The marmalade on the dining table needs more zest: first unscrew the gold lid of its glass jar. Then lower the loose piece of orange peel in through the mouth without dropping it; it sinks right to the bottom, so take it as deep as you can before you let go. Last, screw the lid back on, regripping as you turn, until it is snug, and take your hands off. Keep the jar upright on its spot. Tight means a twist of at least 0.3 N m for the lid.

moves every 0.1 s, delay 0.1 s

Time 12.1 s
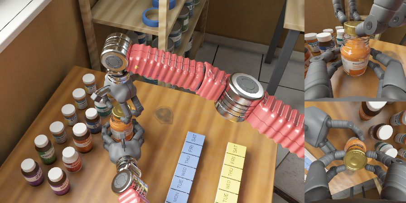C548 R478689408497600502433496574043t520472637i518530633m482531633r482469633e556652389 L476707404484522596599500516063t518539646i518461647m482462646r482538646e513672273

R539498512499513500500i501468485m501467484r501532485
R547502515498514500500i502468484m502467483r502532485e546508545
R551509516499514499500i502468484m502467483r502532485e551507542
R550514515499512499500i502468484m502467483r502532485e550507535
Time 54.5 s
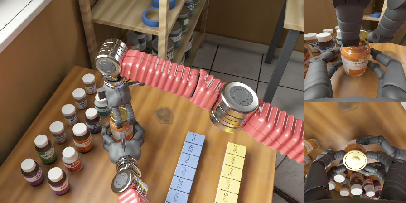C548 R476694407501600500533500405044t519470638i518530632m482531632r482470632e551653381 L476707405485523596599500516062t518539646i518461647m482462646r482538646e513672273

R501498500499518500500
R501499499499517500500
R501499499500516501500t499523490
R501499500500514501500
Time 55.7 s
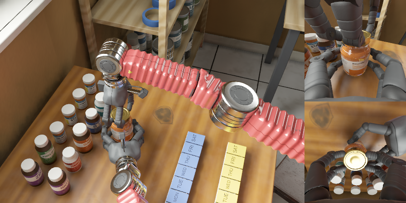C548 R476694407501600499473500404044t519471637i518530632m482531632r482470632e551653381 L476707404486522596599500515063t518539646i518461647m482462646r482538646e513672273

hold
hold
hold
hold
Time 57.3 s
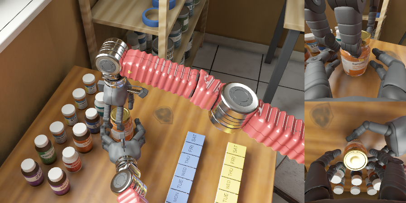C548 R476694407501600499475500403070t519457647i518543646m482544647r482456648e551653380 L476707405486522596599500515083t518549646i518451647m482451647r482548646e513671274

Rm500500499
hold
hold
hold
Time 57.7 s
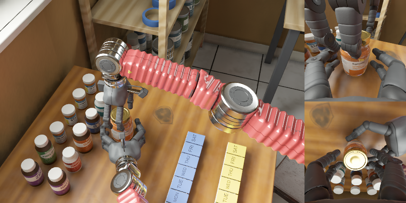C548 R476694407501600499475500403071t518456646i518543647m482544646r482456647e551653380 L476707405486522596599500515083t518549646i518451647m482451647r482549647e513671274

R502497499t500498500i500502500m500502500r500498500 L501498498t500501500i500499500m500499500r500501500
R504488499501500502500 L502495489t500503500i500497500m500497500r500503500
R507477498502500505500t500499500 L504491479
R517468495 L506484468m500498500
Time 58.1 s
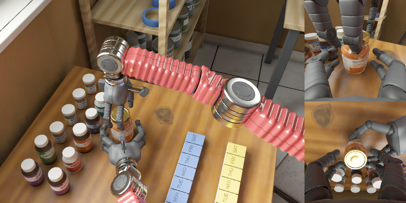C548 R477691407499600501475500403074t518455646i518545647m482545646r482455647e553652384 L476706402485523596599500515086t518551646i518449647m482449647r482550647e512671271

R526464493500500503500 L508479461
R530466492 L507475461
R530469493 L507474465
R526473493e523484514 L506475471
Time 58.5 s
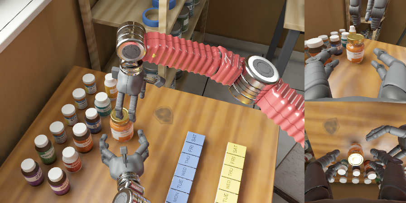C548 R487677405495600502475501403074t518455646i518545647m482545646r482454647e565647399 L479697386485522596599500515088t518552646i518448647m482448647r482552647e503671251

R522478494e518481509 L505479477
R513487497 L504487487
R505496499
hold
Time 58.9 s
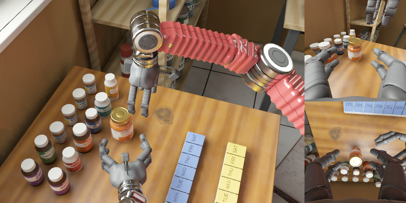C548 R494670403495600502475500403075t518455646i518545647m482545646r482454647e573641403 L481691378485522596599500515088t518552646i518448647m482448647r482552647e500667240

hold
L501497500
hold
hold
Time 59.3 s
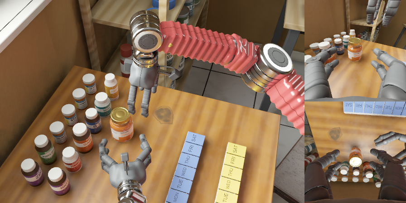C548 R494670403496600501475500403075t518455646i518545647m482545646r482454647e573641403 L480690378486522596599500515088t518552646i518448647m482448647r482552647e500666240

hold
hold
hold
hold
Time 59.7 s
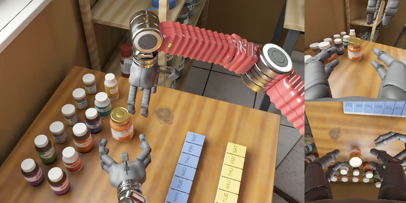C548 R494670403496600501475500403075t518455646i518545647m482545646r482454647e573641403 L480690378486522596599500515088t518552646i518448647m482448647r482552647e500666241

hold
hold
hold
hold
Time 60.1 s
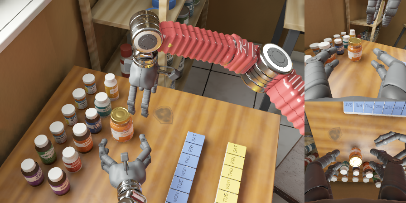C548 R494670403496600501475500403075t518455646i518545647m482545646r482454647e573641403 L480690378486522596599500515088t518552646i518448647m482448647r482552647e500666241

done
